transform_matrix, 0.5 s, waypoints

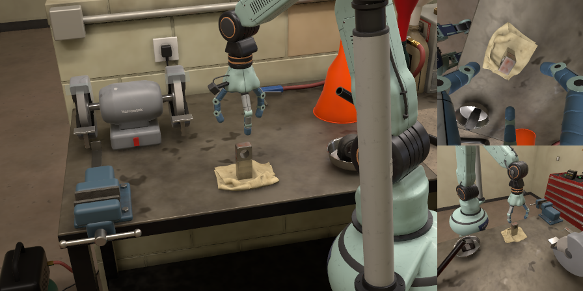R 384 -82 169, 0 0 -100, 71 -70 0, 99, tips 0 -58 147, 50 29 147, -50 29 146. Camera -303 978 786, 51 -71 -48, -82 -56 -5
matrix: 0.703 0.711 -0.003 0.384 0.711 -0.703 0.000 -0.082 -0.002 -0.002 -1.000 0.169; gripper: 0.099; thumb: 0.000 -0.058 0.147; index: 0.050 0.029 0.147; middle: -0.050 0.029 0.146

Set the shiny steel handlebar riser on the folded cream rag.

matrix: 0.703 0.711 -0.006 0.385 0.711 -0.703 0.000 -0.082 -0.004 -0.004 -1.000 0.172; gripper: 0.100; thumb: 0.000 -0.058 0.146; middle: -0.050 0.030 0.147
